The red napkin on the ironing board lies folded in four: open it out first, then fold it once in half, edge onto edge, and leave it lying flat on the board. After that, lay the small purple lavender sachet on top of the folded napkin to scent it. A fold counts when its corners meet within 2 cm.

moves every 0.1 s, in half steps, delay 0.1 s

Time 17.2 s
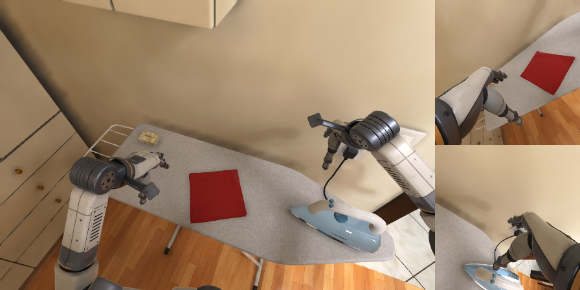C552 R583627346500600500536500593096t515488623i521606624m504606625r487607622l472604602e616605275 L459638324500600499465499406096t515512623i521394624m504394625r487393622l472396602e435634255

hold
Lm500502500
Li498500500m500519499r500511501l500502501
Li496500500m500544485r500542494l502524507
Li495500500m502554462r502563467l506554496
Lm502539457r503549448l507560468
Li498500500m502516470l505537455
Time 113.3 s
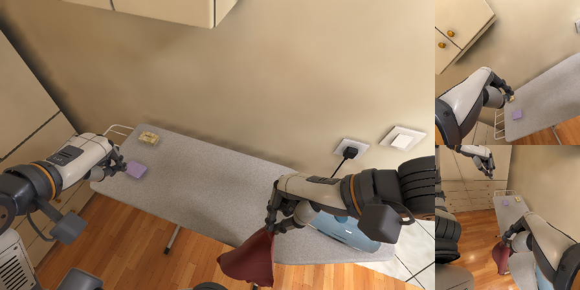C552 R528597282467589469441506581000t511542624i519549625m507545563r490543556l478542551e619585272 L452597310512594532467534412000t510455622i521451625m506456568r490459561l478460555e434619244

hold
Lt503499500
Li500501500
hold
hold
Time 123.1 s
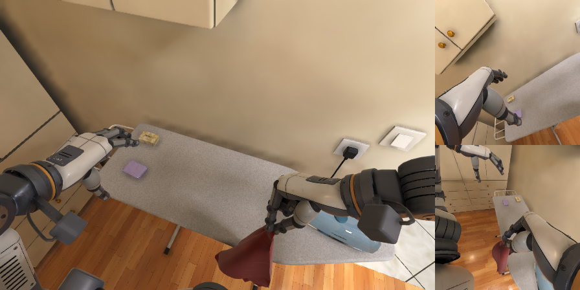C552 R528597282467589469441506581000t511542624i519549625m507545563r490543556l478542551e619585272 L452597310512594532467534412096t514513622i522394624m504394625r488393622l472396602e434619244

R501468499e500466500 L500468500e500466497
R501458499e499458501 L500458500e500458500
R500446500e497450500 L500448500e497450506
R500450500e497452500 L500450500e497452506
R500452500e497454500 L500452500e499454504
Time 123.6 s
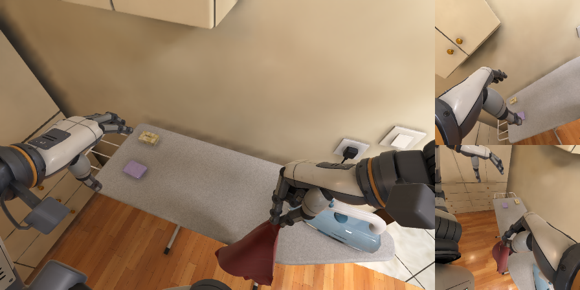C552 R528585282467589469441506581000t511542624i519549625m507545563r490543556l478542551e618575272 L452586310512594532467534412096t515512623i521394624m504393625r488393622l472396602e434609244

R500458500e499456501 L500458500e500458500
R500456500e499456501 L500458500e500456500
R500460500e500458500 L500458500e500458497
R500460500e500458500 L500458500e500458500
R500456500e500456500 L500458500e499458501
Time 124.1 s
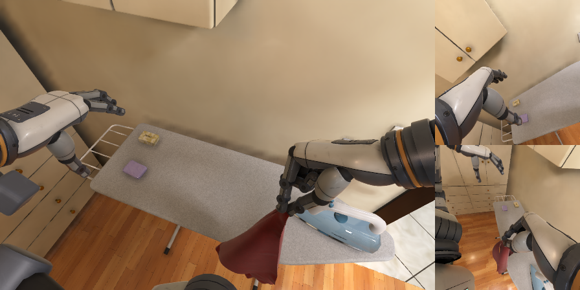C552 R528574282467589469441506581000t511542624i519549625m507545563r490543556l478542551e618563272 L452573310512594532467534412096t515512623i521394624m504393625r488393622l472396602e434596245

R500458500e499458501 L500458500e500458500
R500460500e499458501 L500460500e500458500
R500464500e500460500 L500464500e501462496
R500476500e503468500 L500476500e502470491
R500488500 L500490500e502486491
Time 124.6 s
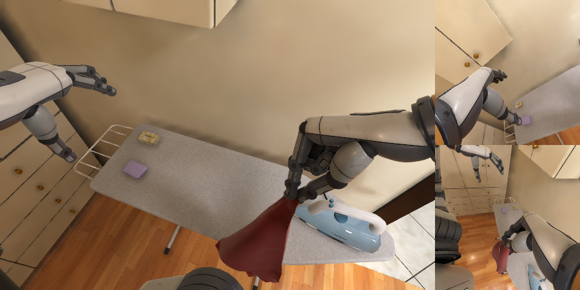C552 R528563282467589470441506581000t511542624i519549625m507545563r490543556l478542551e618551272 L452563310512594532467535412096t515512623i521394624m504393625r488393622l472396602e434585244

hold
hold
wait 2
R500500500
hold
R500498503500508500500 L503510503497498497500t500481502i500517502m500512500r500512500l500508504
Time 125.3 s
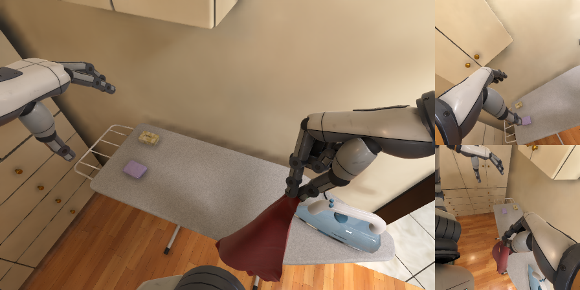C552 R528562282467589470441506581000t511542624i519549625m507545563r490543556l478542551e619550272 L452562310512594532467535412096t515512623i521394624m504393625r488393622l472396602e434583243

R503494508501522501500 L507530507495496493500
R506492511504530501500 L508546509495492490500t500485501i500513500m500511500r500510499l500507504e512536492
R505492510506534503500 L509554511494490489500t500488500i500509500m500512500r500510499l500505502e515542489
R503492511504534504500 L512560514492490488500t500494500i500510500m500512500r500511500l501508503
R503492511504534504500 L514562515492490488500t500494500i500505500m500512500r500512500l500513502
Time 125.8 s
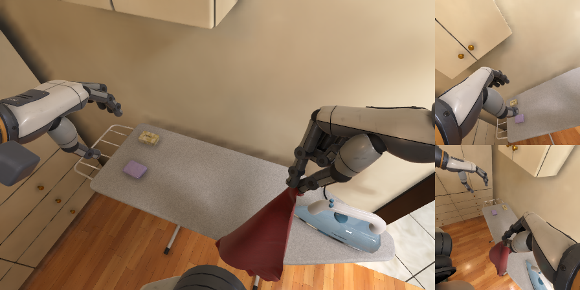C552 R528560285459589481462502592000t511542624i519549625m507545563r490543556l478542551e620545270 L454573312518594529475532409061t515490625i521415626m504411626r488410621l472408608e437590241

R505492512504534501500 L512562514494490489500i500504500m500505500r500505500l500504500
R505492512504534501500 L512562514494490489500t500499500i500501500m500500499r500505500l500504499
R503492511504534504500 L512562514492490488500t501493499i500506499m500501499
R503492511504534504500 L512560514492490488500t500498500i500502500m500502500l500502500
R504494514504534501500 L512562514492490488500t500492499i500504499m500505500
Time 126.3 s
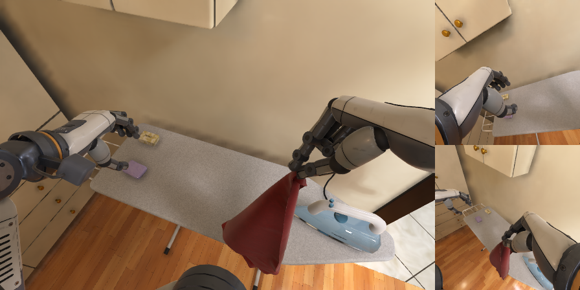C552 R529558289453588499493498600000t511541624i519549625m507545563r490543556l478542551e619537267 L458591316526594524488527405047t515483624i521423625m504419625r488420622l473418609e441597234

R502494515504534501500 L511562512494490486500t500503500i500497500m500501500
R504494517504534501500 L511562512495490488500
R505496518504534501500 L512562514494490489500
R504496520503534503500 L513562512492490488500
R505498521504534504500 L513560512492490488500
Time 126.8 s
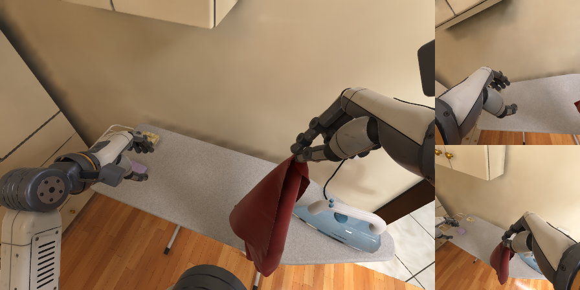C552 R530557294454587518526494596000t511541624i519549625m507545563r490543556l478542551e613529265 L462608319535592520500522402049t515485624i521421625m504421625r488420622l473418609e447604230

R504498522506534503500 L515560511494488486500
R504498522504534501500e465470491 L520562507496488483500
R504498525504534501500e465462482 L526558504496488480500
R506498527504534501500e464466484 L530554500497486479500
R506498529504534501500e459476492 L532552497499486477500
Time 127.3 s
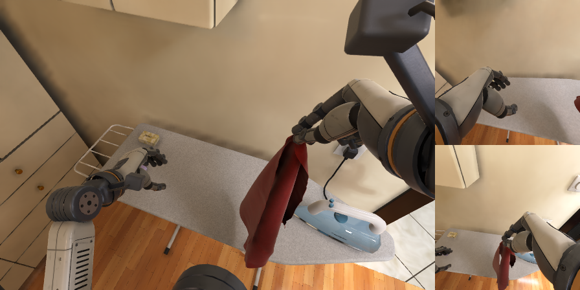C552 R532556301461585535555491583000t511541624i519549625m507545563r490543556l478542551e605522263 L468624321547586520514515402050t515485624i521420625m504421625r488420622l473418609e454611226

R506500529504534501500e457480494 L534548495502488477500
R506502532504534501500e456478490 L532546494502488477500e539516471
R506502535504534501500e454478486 L534546492502486477500e537510471
R508504539504534501500e451480486 L535544491500486479500e535508473
R512506546504534501500e452490494 L536544492500488476500e524498473
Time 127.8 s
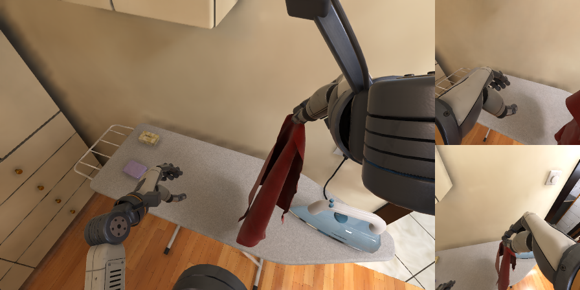C552 R534556311474583549579489560000t511541624i519549625m507545563r490543556l478542551e593515260 L478638320561574528530512405050t515485624i521420625m504421625r488420622l473418609e466617219

R514510556504532501500 L536544492500488476500e510490474
R518518567504526501500e472526528 L536544492500488479500e504488477
R522524571503518500500e485534535 L534542492500488479500e503490481
R525524568501510499500e502540537 L531540493502488480500e504494487
R523522558e510538533 L527534494502490483500e501496493
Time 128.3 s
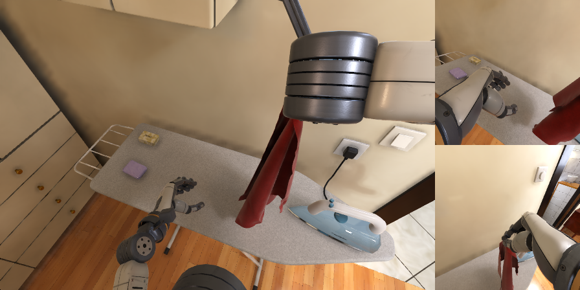C552 R539561328486582556591489539000t511541624i519549625m507545563r490543556l478542551e584518264 L488649318572559537542505410050t515485624i521420625m504421625r488420622l473418609e470615213

R520522550e513534528 L524530494501492484500e497496497
R515518540501500501500e511528521 L520524496501494487500e496496499
R512512529e509524516 L515518498501496490500e499500501
R508508518e506516511 L510512498500496494500
hold
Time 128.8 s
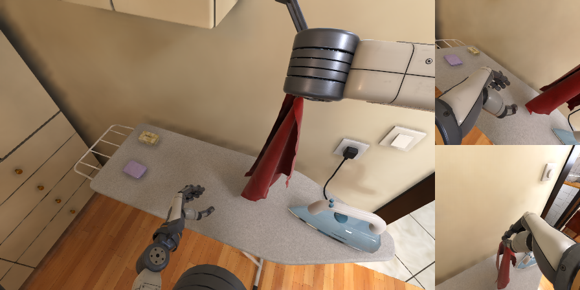C552 R544566340487582556592489538000t511541624i519549625m507545563r490543556l478542551e586528271 L494656317576550542549500413050t515485624i521420625m504421625r488420622l473418609e470614212

L501502499
hold
hold
hold
hold
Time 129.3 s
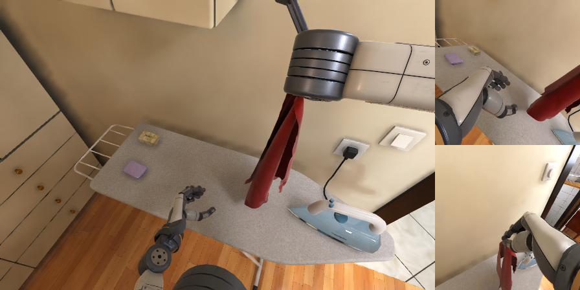C552 R544566340487581557592489538000t511541624i519549625m507545563r490543556l478542551e587528272 L495656317575550543549500413050t515485624i521420625m504421625r488420622l473418609e470614212

hold
hold
hold
hold
hold
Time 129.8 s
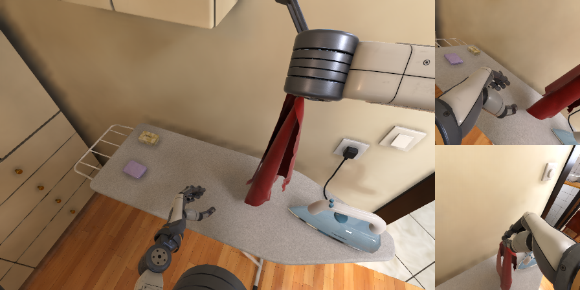C552 R544566340487581557592489538000t511541624i519549625m507545563r490543556l478542551e587528272 L495656317575550543549500413050t515485624i521420625m504421625r488420622l473418609e470614212

hold
hold
hold
hold
hold
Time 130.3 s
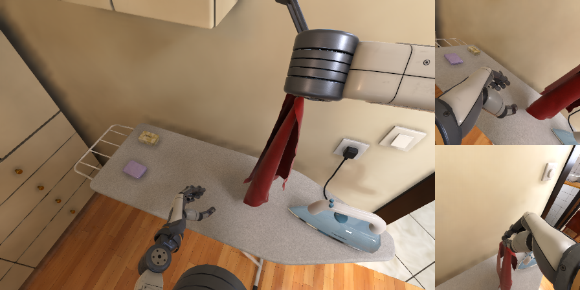C552 R544566340487581557592489538000t511541624i519549625m507545563r490543556l478542551e587528272 L495656317575550543549500413050t515485624i521420625m504421625r488420622l473418609e470614212

hold
hold
hold
hold
hold
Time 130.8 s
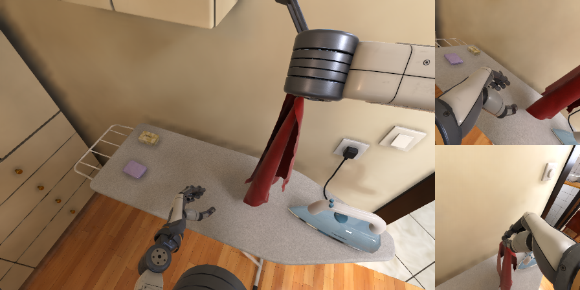C552 R544566340487581557592489538000t511541624i519549625m507545563r490543556l478542551e587528272 L495656317575550543549500413050t515485624i521420625m504421625r488420622l473418609e470614212

hold
hold
hold
hold
hold
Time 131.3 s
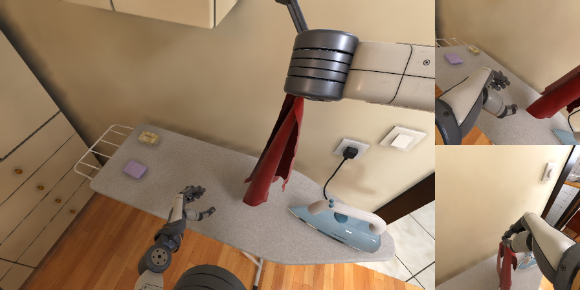C552 R544566340487581557592489538000t511541624i519549625m507545563r490543556l478542551e587528272 L495656317575550543549500413050t515485624i521420625m504421625r488420622l473418609e470614212

hold
hold
hold
hold
hold
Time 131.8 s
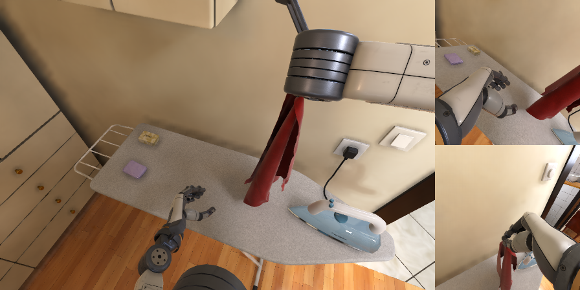C552 R544566340487581557592489538000t511541624i519549625m507545563r490543556l478542551e587528272 L495656317575550543549500413050t515485624i521420625m504421625r488420622l473418609e470614212

hold
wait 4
Le471486506
Le443472513
R499500501 Le441468517
L501500499500500497500e454472518
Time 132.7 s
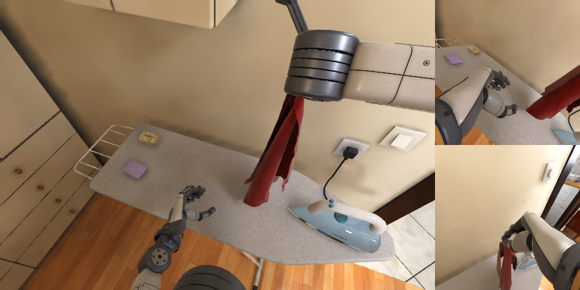C552 R544566340487581557592489538000t511541624i519549625m507545563r490543556l478542551e587528272 L494656317575550543549500413050t515485624i521420625m504421625r488420622l473418609e464611213

Le467478516
hold
R500500500 Le484490509
Lt500499500i500501500r500501500l500501500
L513496506503498494500t500489500i500511500m500511500r500511500l500511500
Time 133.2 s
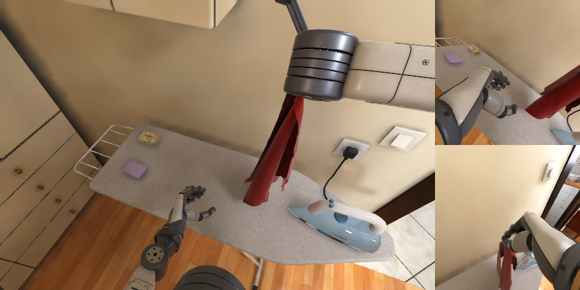C552 R544566340487581557592489538000t511541624i519549625m507545563r490543556l478542551e586528272 L495656317576549543549500413050t515485624i521420625m504421625r488420622l473418609e456606216

L533488517508494485500t500495500i500502500m500501500r500505500l500505500
L549482523513490479500t500496500i500504500m500503500r500504500l500504500
L557480527516488476500t500497500i500505500m500504500r500504500l500504500
L557482529516488476500i500505500m500504500
L554484530513488479500t500497500i500504500m500504500
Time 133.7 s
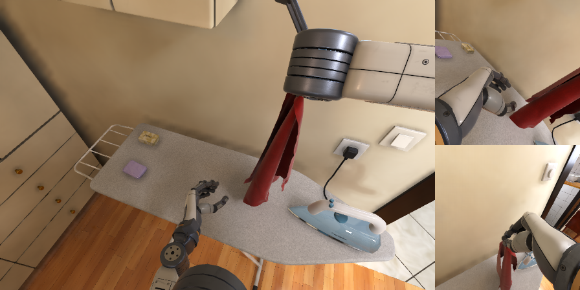C552 R544566340487581557592489538000t511541624i519549625m507545563r490543556l478542551e586528272 L506652323579532553556500417034t515478624i521429625m504428625r488430622l472428609e469616215

L550492528511490485500t500497500m500501500
L547500529505496491500t500492498i500504499m500502499
L537506525t500498500i500502500m500501500
L527506521500500500500t500495499i500504499m500502500
L518506513t500501500i500499500m500499500
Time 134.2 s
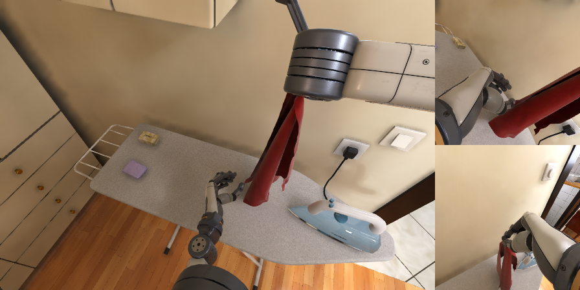C552 R544566340487581557592488538000t511541624i519549625m507545563r490543556l478542551e586528272 L519650331578520559560500420024t515472624i521434625m504431625r488432622l472429609e487625219

L509502505t500503501i500498501m500501501
Li500497501
Lm500501500
hold
hold
hold
